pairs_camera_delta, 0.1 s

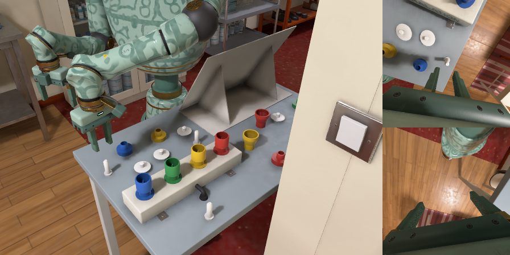R -450 -95 1125, 1 80 60, 94 20 -28, 110. L -240 41 891, 1 80 60, -68 45 -58, 32. Base. Camera 675, -1 -80 -60

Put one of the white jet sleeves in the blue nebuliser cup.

R: position x=+0 y=+0 z=+0 | L: position x=+0 y=+16 z=+10 rotation rx=-0.5 ry=-0.7 rz=+0.1 | base forward=+0 left=+0 turn_left=+0.0
